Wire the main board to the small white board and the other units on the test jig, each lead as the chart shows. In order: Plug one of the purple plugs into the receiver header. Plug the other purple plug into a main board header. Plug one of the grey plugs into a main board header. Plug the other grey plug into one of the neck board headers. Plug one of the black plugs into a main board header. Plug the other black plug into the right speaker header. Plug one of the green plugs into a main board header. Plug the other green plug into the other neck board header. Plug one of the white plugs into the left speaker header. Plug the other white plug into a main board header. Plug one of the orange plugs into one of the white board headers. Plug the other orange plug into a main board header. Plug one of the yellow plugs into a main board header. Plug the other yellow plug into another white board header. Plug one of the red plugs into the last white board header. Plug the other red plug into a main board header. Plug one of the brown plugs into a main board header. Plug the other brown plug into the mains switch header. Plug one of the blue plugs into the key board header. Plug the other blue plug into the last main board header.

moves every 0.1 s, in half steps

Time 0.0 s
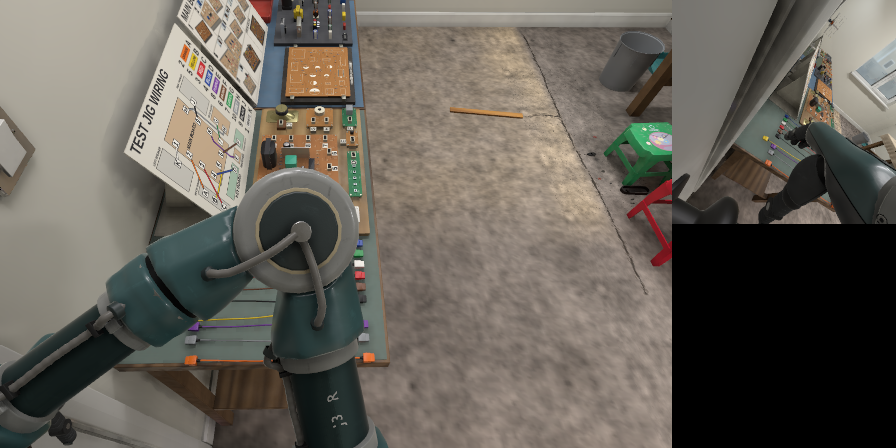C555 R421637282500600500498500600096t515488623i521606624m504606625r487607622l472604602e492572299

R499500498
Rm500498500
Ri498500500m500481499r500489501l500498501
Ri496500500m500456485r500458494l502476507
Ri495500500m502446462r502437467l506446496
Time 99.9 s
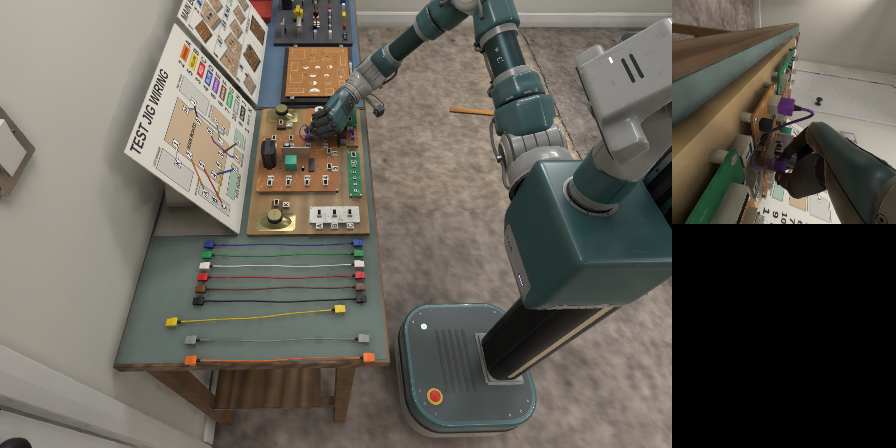C555 R486683449414550493502488401002t512535624i516559626m507545563r490543556l478542551e576597460

R502488496
hold
hold
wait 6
R502500499
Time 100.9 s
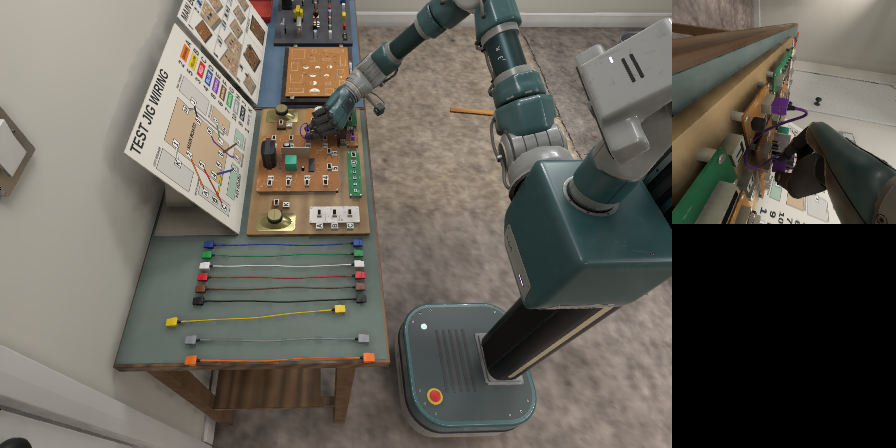C555 R486681449414550492502488401002t512535624i516559626m507545563r490543556l478542551e576596459

R500502500
R502504499
R502504499
R501504497
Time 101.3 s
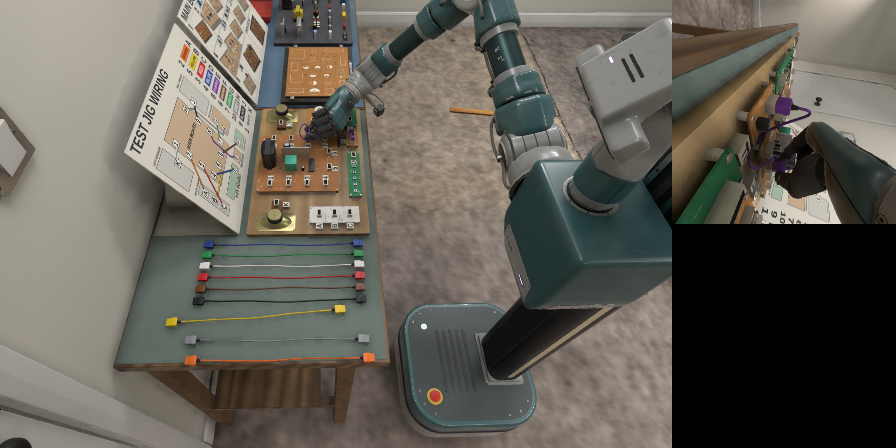C555 R486682449414550492502488401002t512535624i516559626m507545563r490543556l478542551e576597460

R501502497
R502502496
hold
R501502495
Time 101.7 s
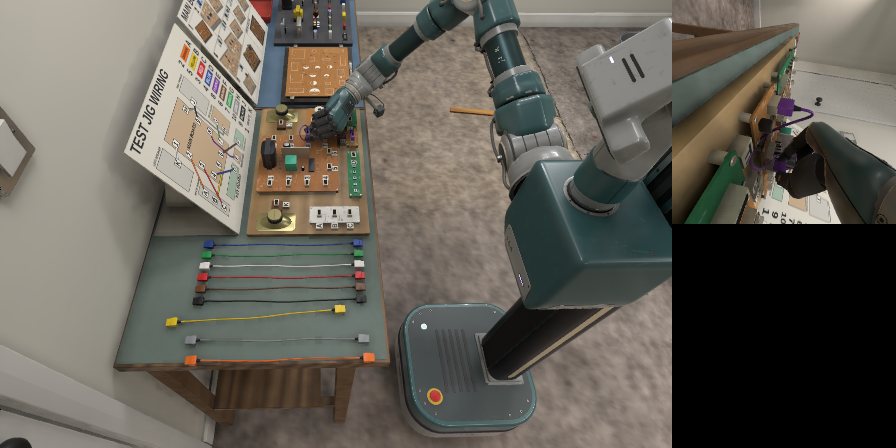C555 R486683449414550492502488401001t511536624i516559626m507545563r490543556l478542551e576598460

hold
R501502495497500499500
R502502496496500500500
R501502497496500500500
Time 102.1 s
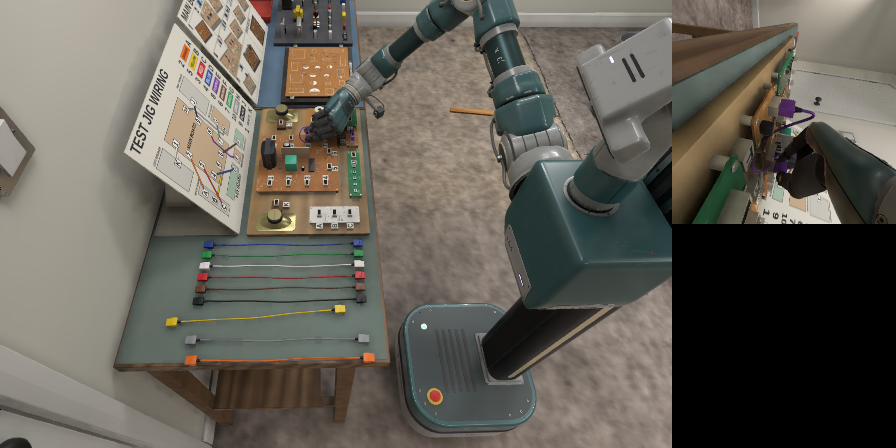C555 R486683448414550492502487401001t509536624i516559626m507545563r490543556l478542551e576598460

R502502499496500500500
R503502498496500500500t511529488
R503502498495500499500
hold
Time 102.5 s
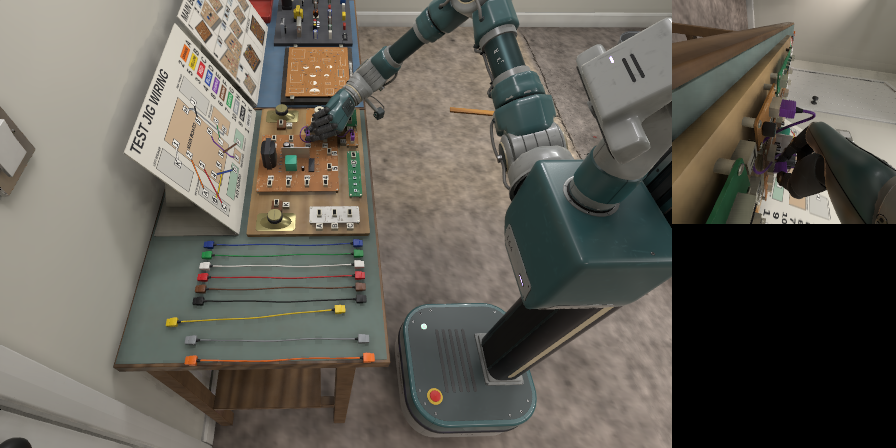C555 R486683449414549490502483401001t509536624i516559626m507545563r490543556l478542551e576599461

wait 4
Rt512529488
hold
hold
R501502497
R501504497t513529487
R502504499
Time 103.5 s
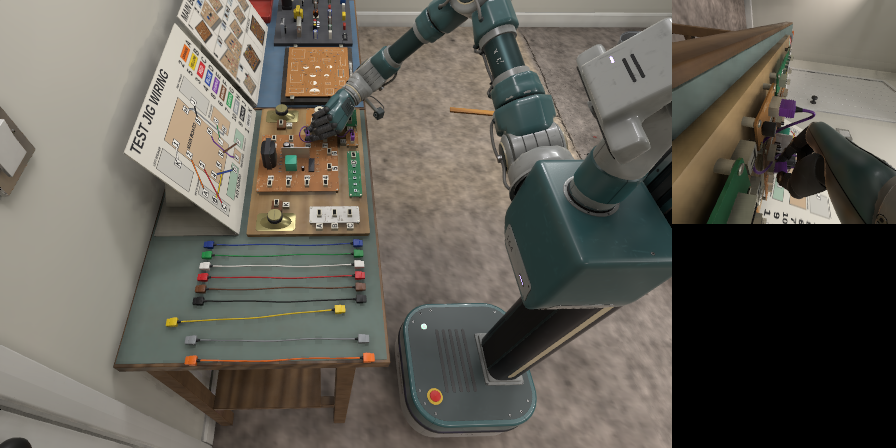C555 R486683449414549490502483402001t509536624i516559626m507545563r490543556l478542551e576600461

hold
R503504501
hold
hold
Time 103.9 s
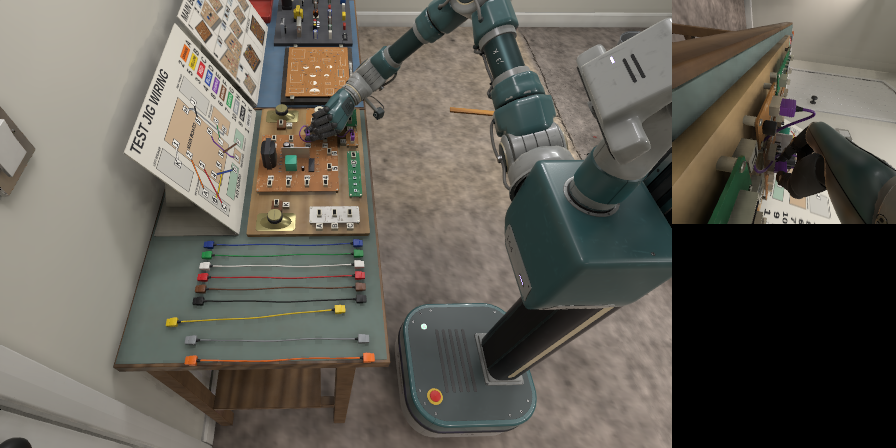C555 R486683449414549490502483402001t510536624i516559626m507545563r490543556l478542551e576600461

Rt508528488
R502504499
hold
hold
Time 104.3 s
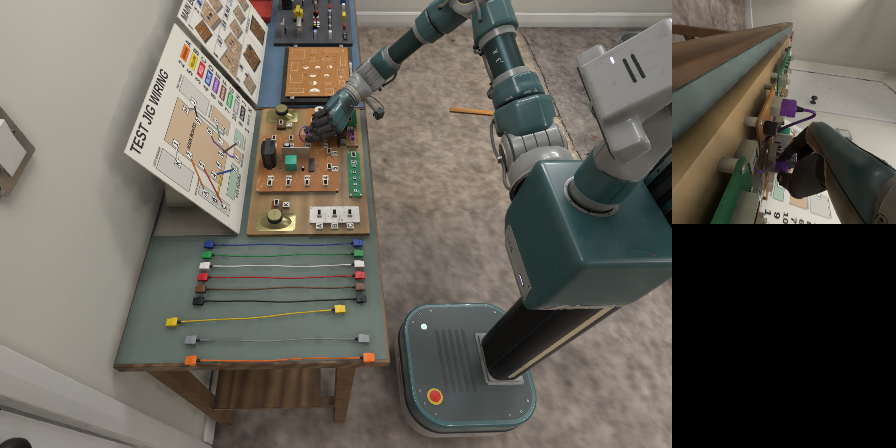C555 R486683449414549490502482402001t508536623i516559626m507545563r490543556l478542551e576600461

hold
hold
R503502501498498501500
R502502503496496500500
R502502503495496499500
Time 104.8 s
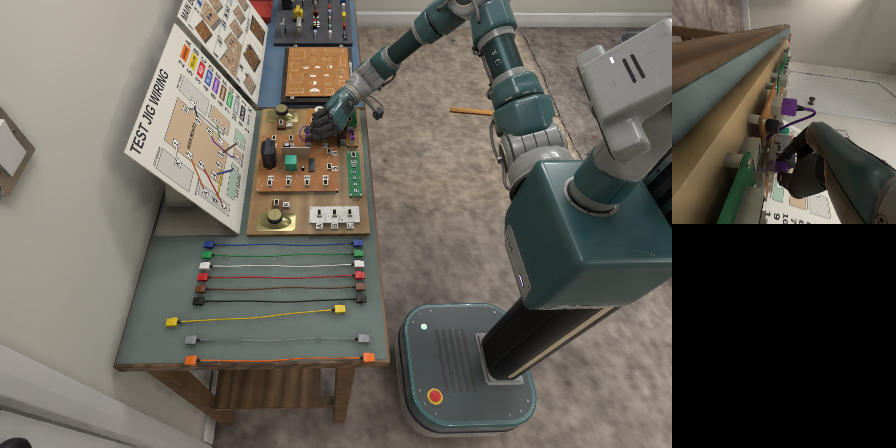C555 R486683449414549487504480402000t508537623i516559626m507545563r490543556l478542551e576601461

R502500503495496499500
R502500503496496500500
R501502502496496500500
R501502502496500500500
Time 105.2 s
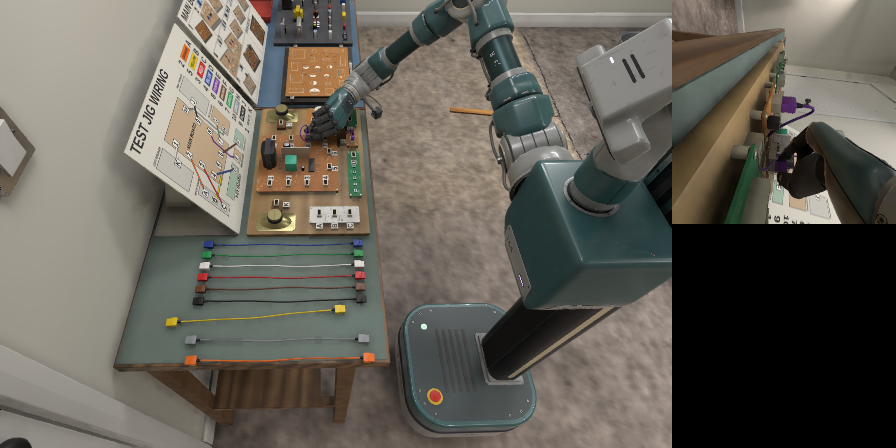C555 R486683449414548482506476403001t508537623i516559626m507545563r490543556l478542551e575603462

R501502502497504499500
R501500502497506499500
R501500502497508499500
R501502502497508499500
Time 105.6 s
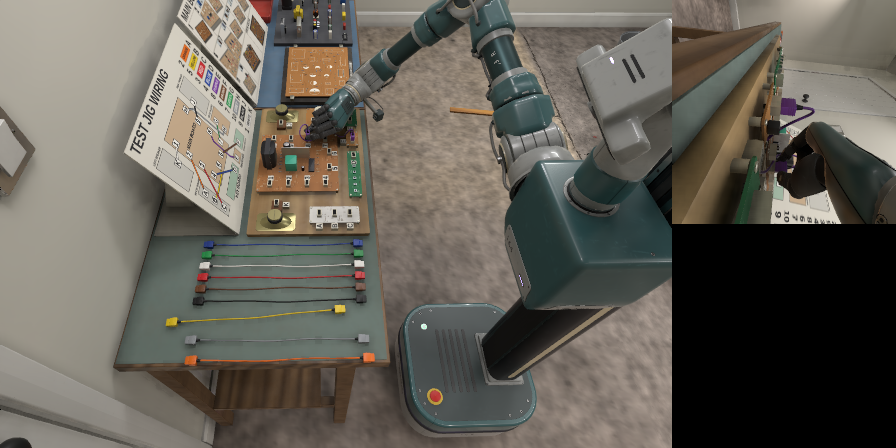C555 R486683449414548485502473404001t509536623i516559626m507545563r490543556l478542551e576603462

R501502502497508499500
R501502502497506499500
R501502502498506501500
R502502503498502501500
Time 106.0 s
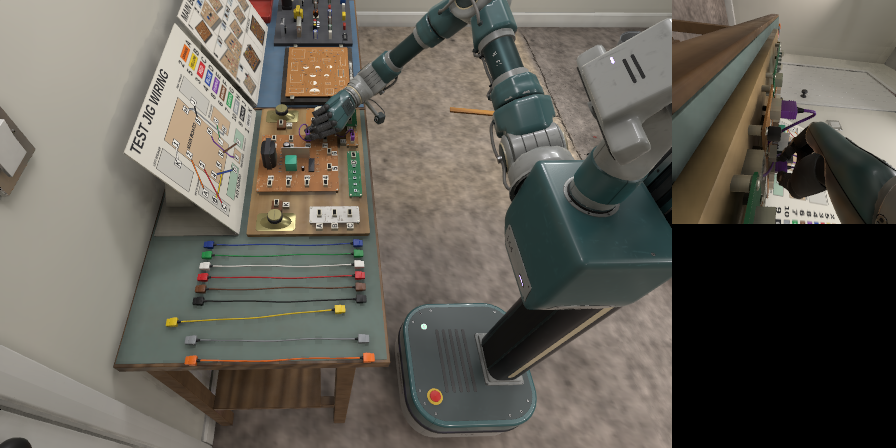C555 R486683449413548487498471404001t509536623i516559626m507545563r490543556l478542551e577604463

R502502503500498500500
R502502503502494499500
R501502502502494499500
hold
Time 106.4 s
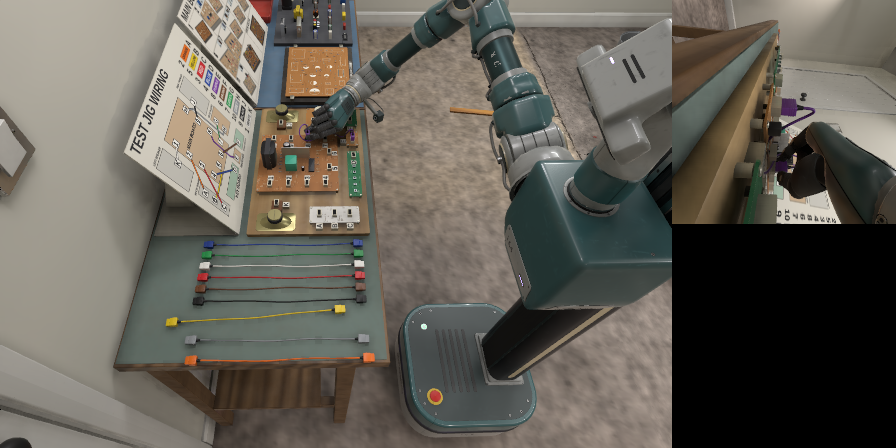C555 R486684449414548484502471404001t509537623i516559626m507545563r490543556l478542551e576604463

hold
R501502502500500500500
hold
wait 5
R501504502
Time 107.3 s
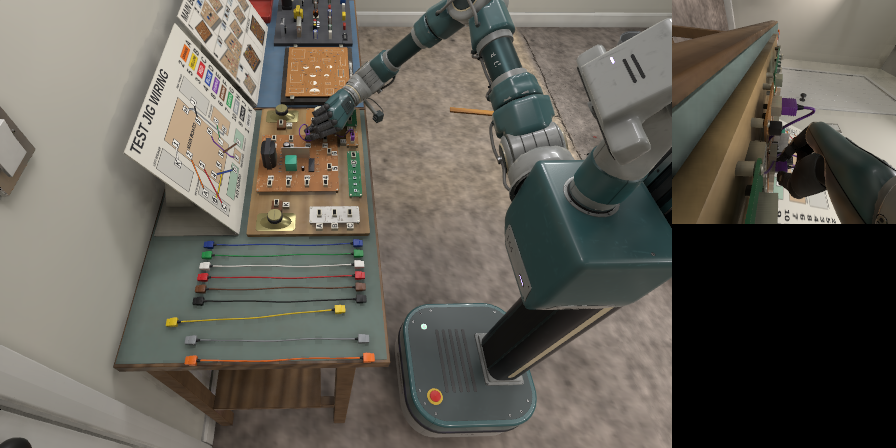C555 R486684449414548484502471404000t509537623i516559626m507545563r490543556l478542551e576605463

hold
R501506502
hold
R501506502
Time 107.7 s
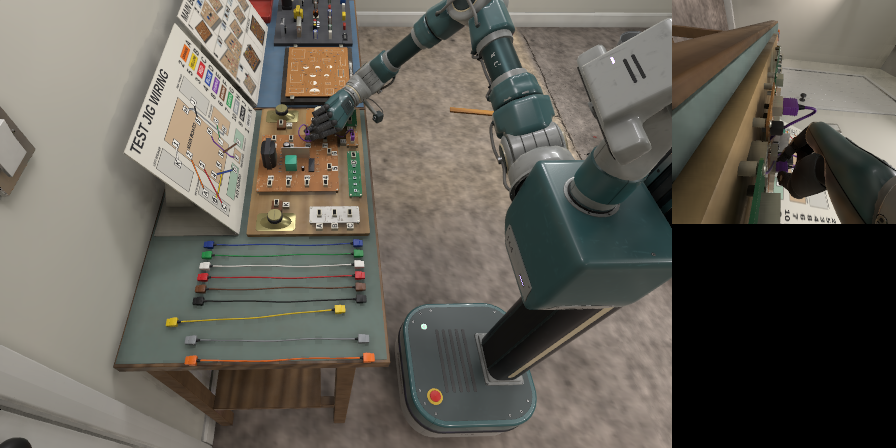C555 R486684449413547484502471404000t508537623i516559626m507545563r490543556l478542551e576605463

hold
R502508503
R504508502
R504508502
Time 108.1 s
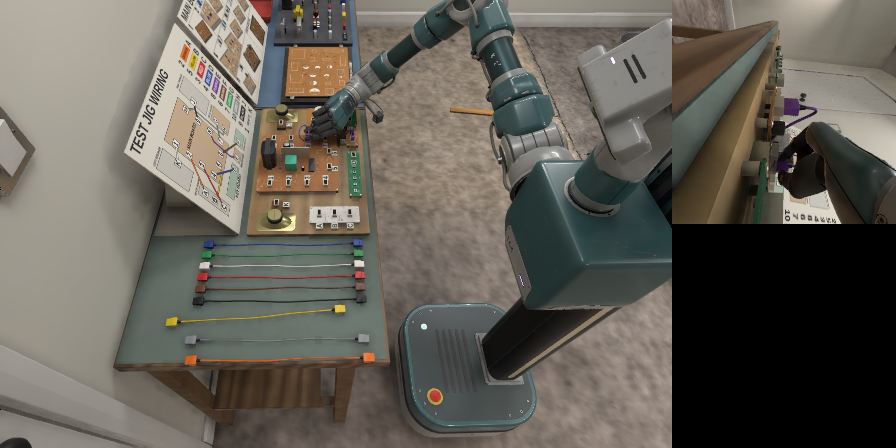C555 R486684449413547484502471404000t507538623i516560627m507545563r490543556l478542551e576605463

R501508502
R501510502
hold
hold
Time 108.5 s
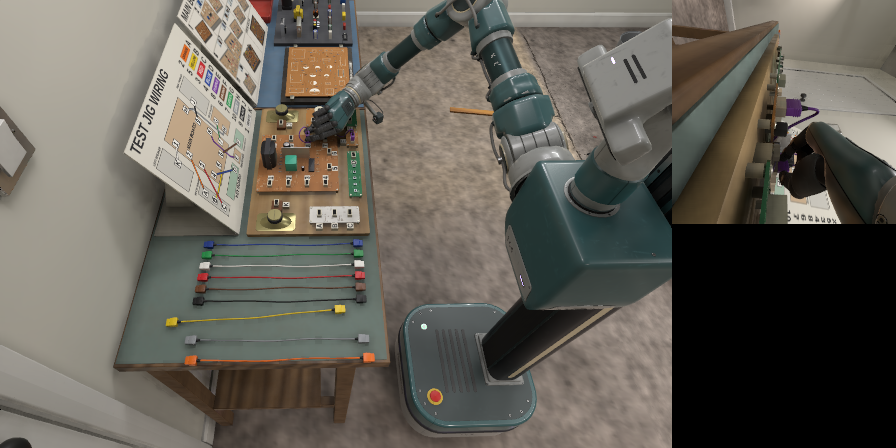C555 R486684449413547484502471404000t506538622i516560627m507545563r490543556l478542551e576606463

R502510503
R501510502
R501510502
R501510502
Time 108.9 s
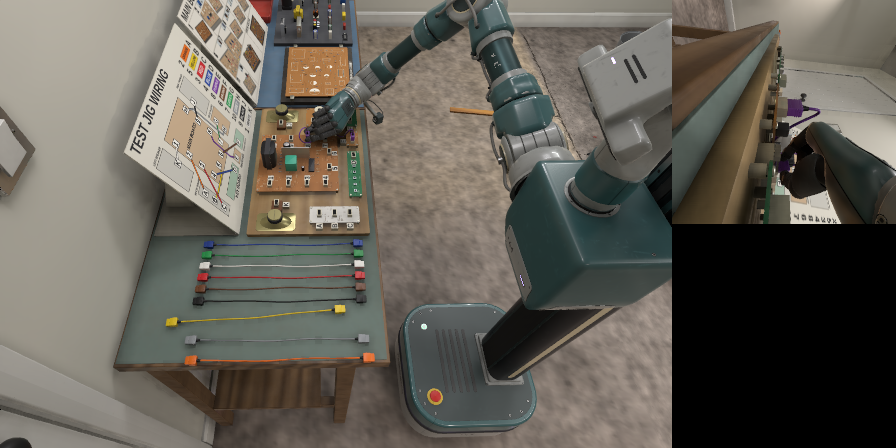C555 R486685449413547484502471404000t505539622i516560627m507545563r490543556l478542551e576606464

R501510502
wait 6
R501508502
R501506502
R501504502
R500502500
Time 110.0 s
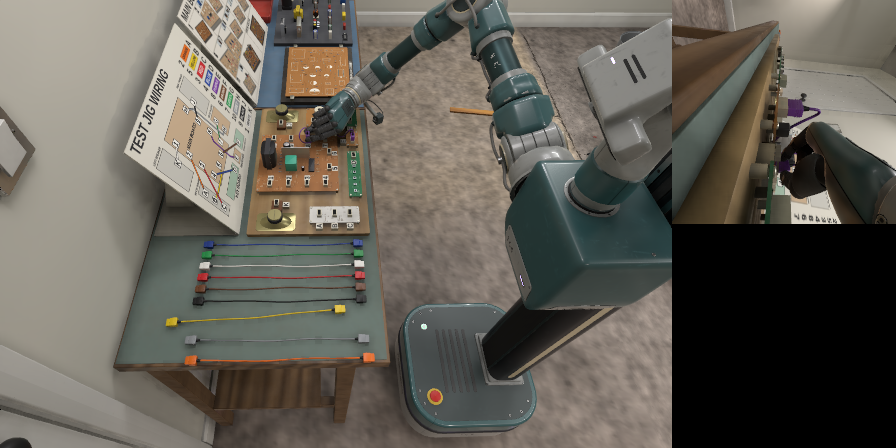C555 R486685449413547484502471404000t505539622i516560627m507545563r490543556l478542551e576606464

R500500500
R500498500
hold
hold
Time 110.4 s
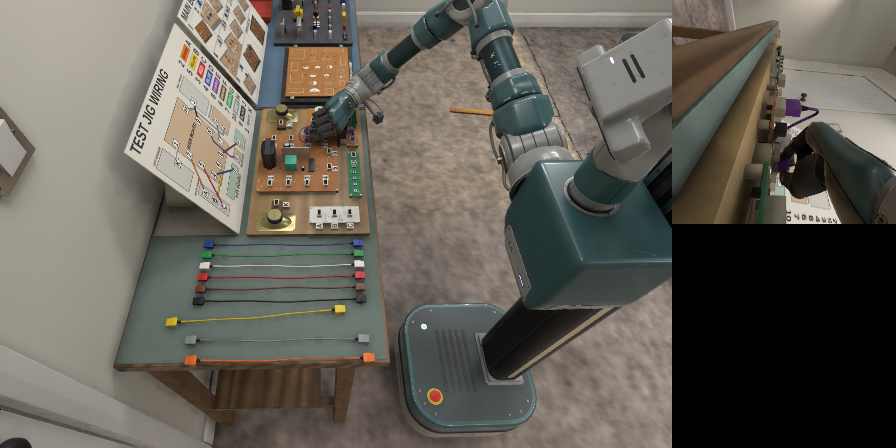C555 R486684449414548484502471404000t505539622i517560627m507545563r490543556l478542551e576605463

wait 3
Rt506513496i502483494
Rt500501500i500499500
Rt500499500i500501500
Rt501498500i500501500
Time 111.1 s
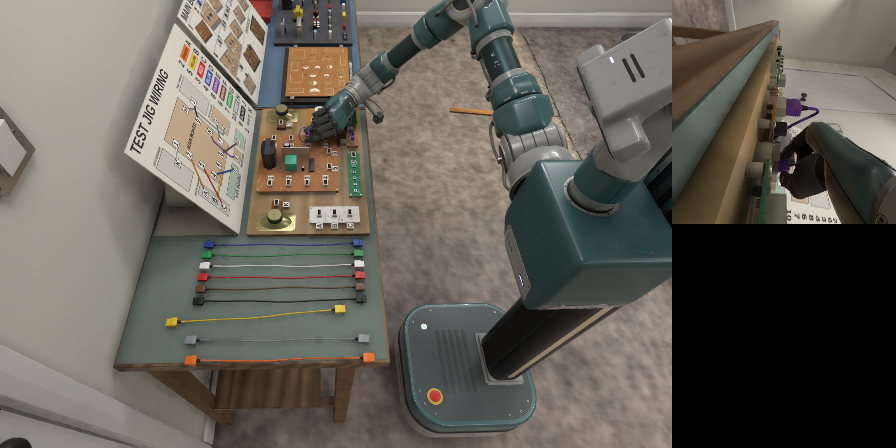C555 R486685449414548484502471404001t505537622i516563627m507545563r490543556l478542551e576605463

Rt501498500i500501499
Rt501497500i500501499
R502498499t504491501i499506499m500498503r500498503l501498502
Rt507491502i499506499m500499506r501497504l500499503
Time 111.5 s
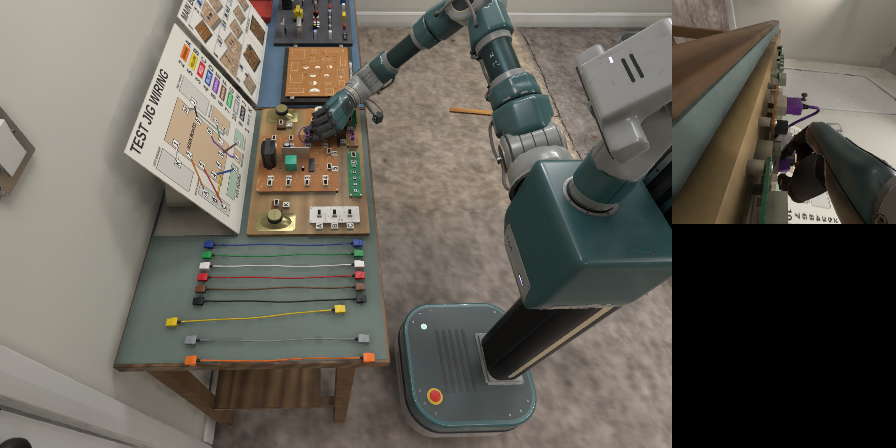C555 R486685449414548484502471404009t508531623i516567626m507544565r490542558l478541552e576605463

Rt507494502i499504499m500498507r500498506l501498506
Rt505498501i499500500m499500506r500500504
Rt503499500i500498500m499500505r500500503l500500503
Ri500498500m500500502r500500502l500500502
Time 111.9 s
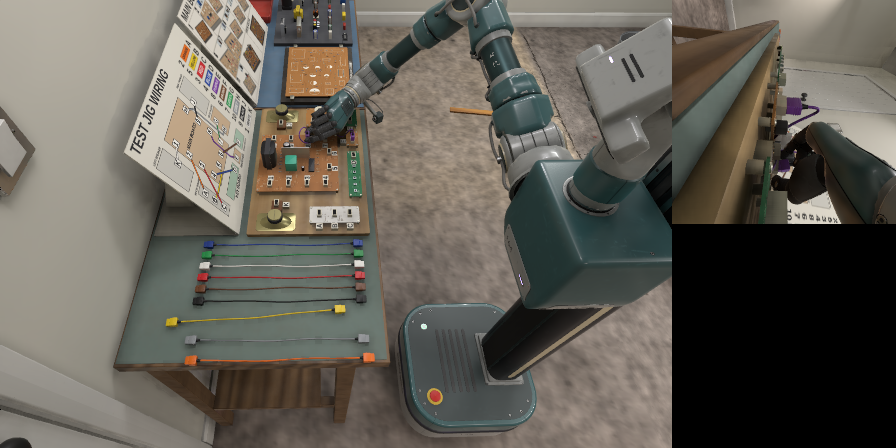C555 R486685449414548484502471404013t514527624i515568626m506543573r490540563l478540558e576605463

Rm500501502r500500502l500500502
Rr500500502
Rr500500502
Rm500500501
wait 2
R502498499503500498500
R501496497504500495500
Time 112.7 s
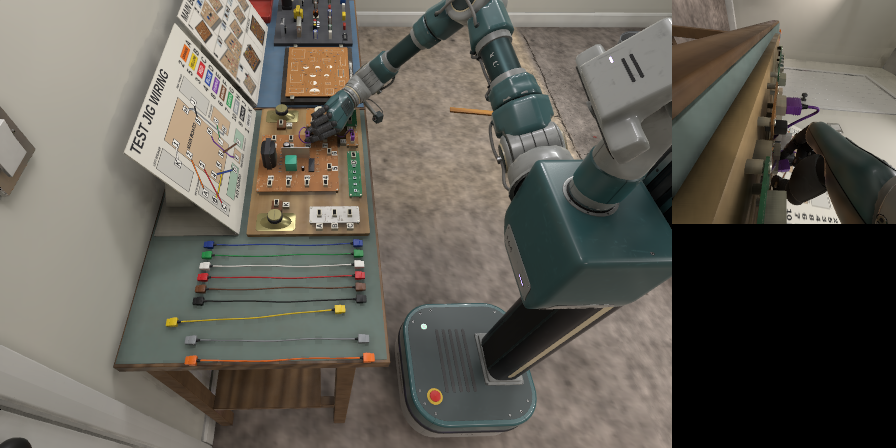C555 R486685449414548484502471404014t514527624i515568626m506543574r490540566l479540559e576605463

R501494497505498493500
R501492497507498492500
R501490497509498492500
R502490496510498490500
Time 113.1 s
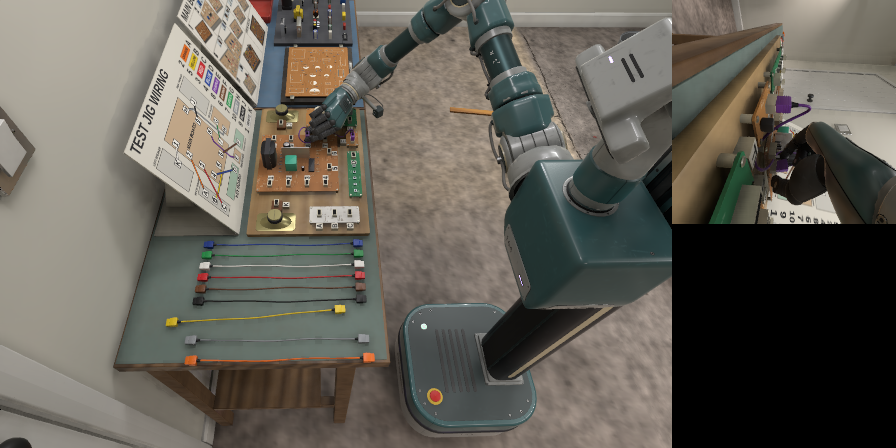C555 R486684449417554486501477403014t514527624i515568626m506543574r490540566l479540559e573600460

R503490498510500490500
R501492497510500490500e474470476
R500490496510498490500
R500492496509498488500e471474470
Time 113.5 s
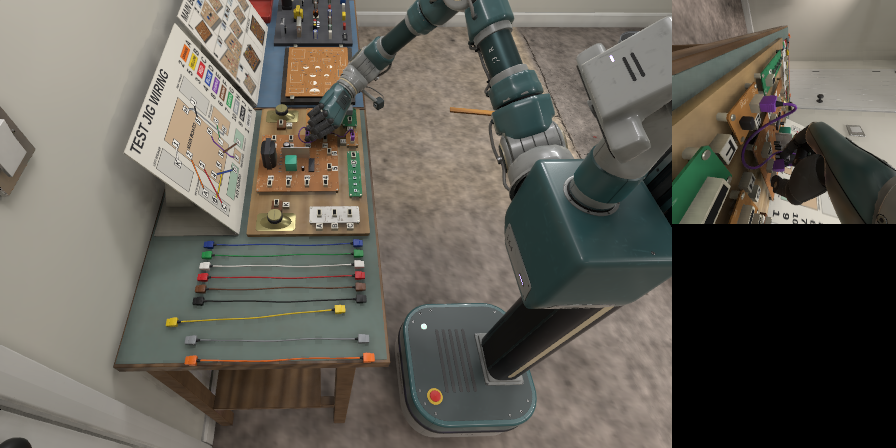C555 R486682449422562490501484401014t514527624i515568626m506543574r490540566l479540559e569593455

R503492498509498488500
R501492497510498490500
R501492497510498490500
R501492497510498490500
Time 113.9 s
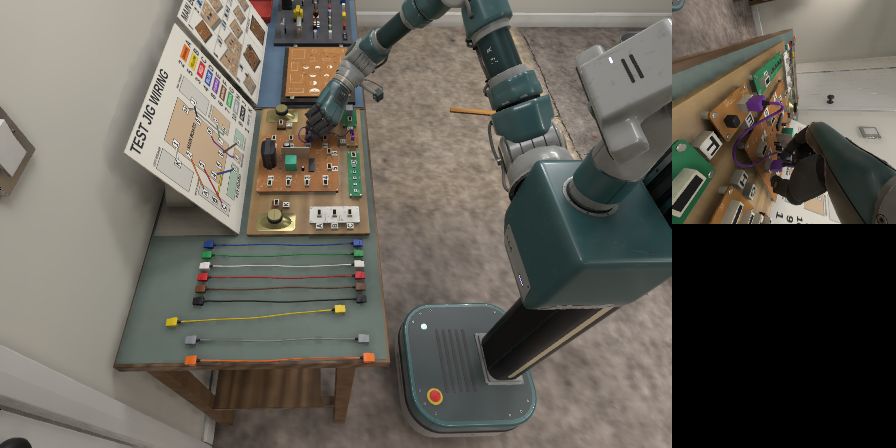C555 R486681449428569493501491400014t514527624i515568626m506543574r490540566l479540559e564587449

R501492497510498490500
R502492496510498490500
R501494497508498491500e471486470
R501494497506500494500e470490471
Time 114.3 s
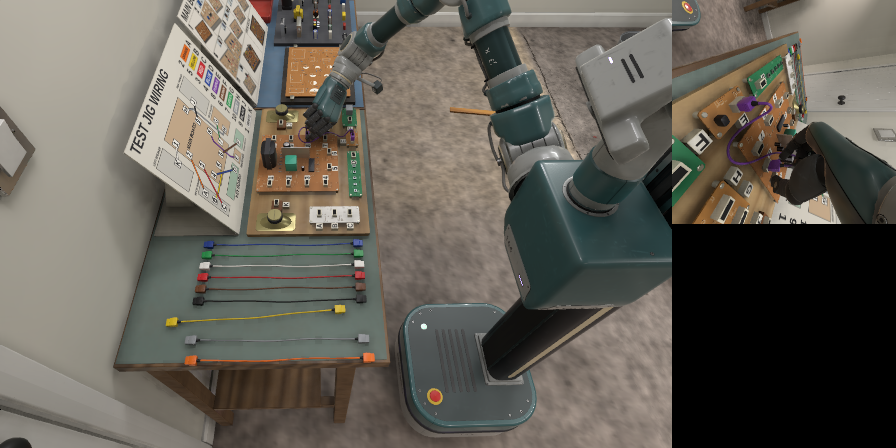C555 R486680449434575497502498400014t514527624i515568626m506543574r490540566l479540559e560583443

R500494496504500495500
hold
R502498499502500499500
hold
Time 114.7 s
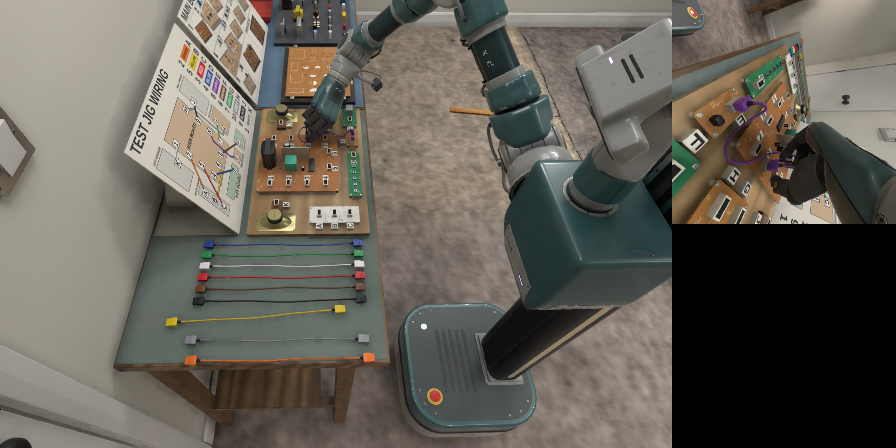C555 R486680449436576499502500400014t514527624i515568626m506543574r490540566l479540559e558582439

hold
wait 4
R502496499498500501500
hold
R502494499498500504500
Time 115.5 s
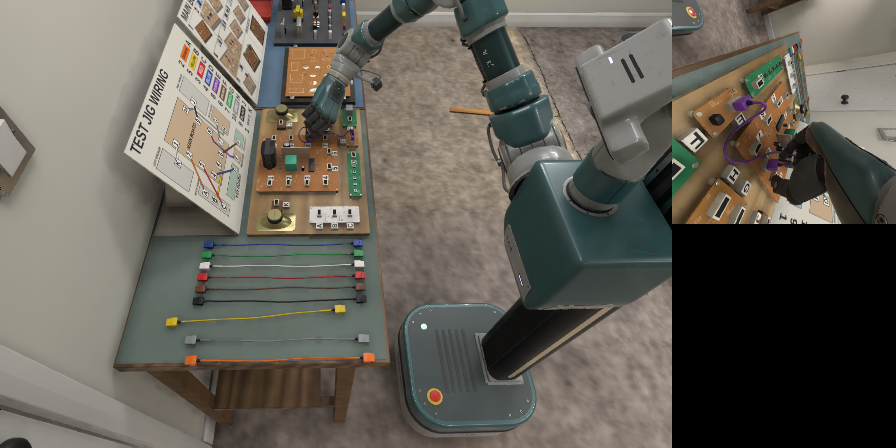C555 R486679449435576498502499400014t514527624i515568626m506543574r490540566l479540559e558582440

R502494496496500505500t501502500i500497500
R502492496496500505500t501508500i500495500
R502490496494500506500t500509500i500495500
R501490497494500506500t500504500i500494500
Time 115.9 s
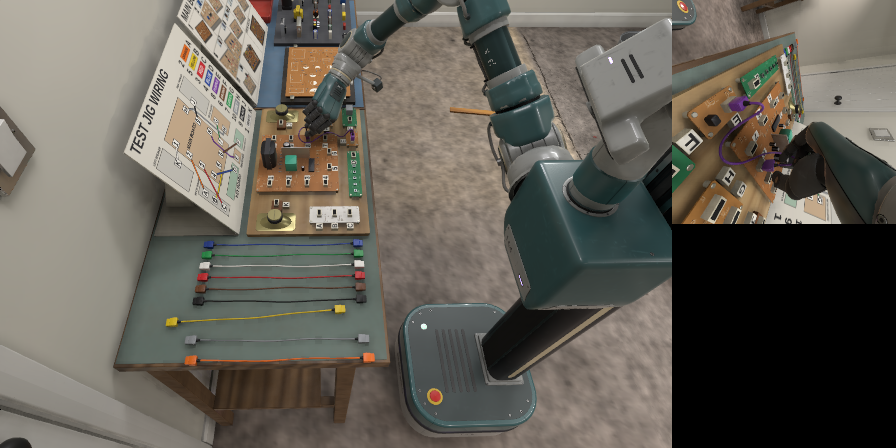C555 R486678449432573495502495400004t515534624i515563626m506543574r490540566l479540559e560582442

R502492499496500505500t500503500i501494500
R502494499497500502500t500503499i500495499
R502496499498500501500t501513496i502487495m500500497r500500498l500500498
R501498497t500500499i500498499m500501500r500499500l500499500
